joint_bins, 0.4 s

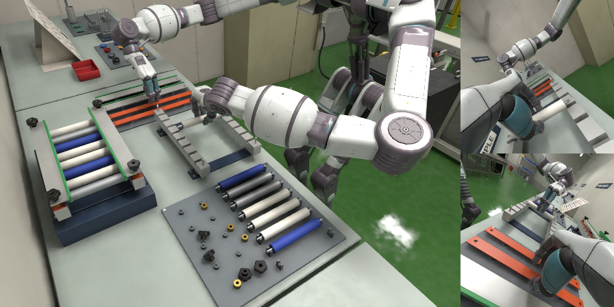R joints 71 55 -47 84 103 -81 -72, 706 -347 53, 1 4 -100, 0 100 4, 32, tips 22 32 153, 33 84 154, 9 85 154. L joints 85 40 -75 106 101 -46 -41, 623 -58 90, 0 -30 -95, 0 95 -30, 18, tips 21 -39 153, 33 -77 154, 9 -78 154. Torso joints 483. Base. Camera 1034 774 723, -40 -64 -66, -85 53 0

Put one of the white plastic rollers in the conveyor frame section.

128 128 128 128 128 128 128 70 128 128 128 128 128 128 128 128 128 126 125 129 121 133 124 122 7 128 128 128 128 128 128 128 128 128 128 128 128 128
